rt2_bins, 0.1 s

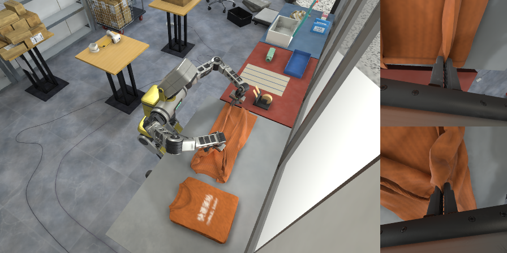R 410 -95 97, -22 26 -94, -94 19 28, 4. L 385 379 31, -28 0 -96, -96 5 28, 4. Base. Camera 622 -901 1391, -26 55 -80, 90 43 1

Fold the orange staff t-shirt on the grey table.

0 132 128 122 128 128 128 255 128 128 128 128 128 128 246 128 128 128
